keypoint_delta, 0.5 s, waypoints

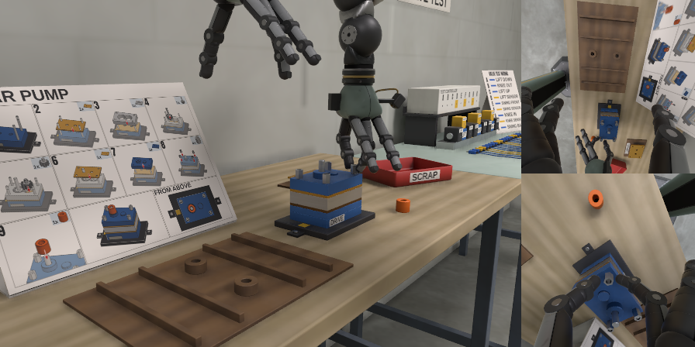R 179 171 883, -1 100 0, 33 0 -95, 21, tips 0 -20 145, 23 103 129, 0 19 147, -23 102 129. L -24 -6 665, 0 100 0, -75 0 66, 126, tips 0 76 145, 23 -103 129, 0 -74 147, -23 -103 129. Base. Camera 287, 0 21 98, 100 1 0

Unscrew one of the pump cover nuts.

R500501500545500490459500510t500500500i500500500m500500500r500500500 L500500500t500500500i500500500r500500500 B500500500
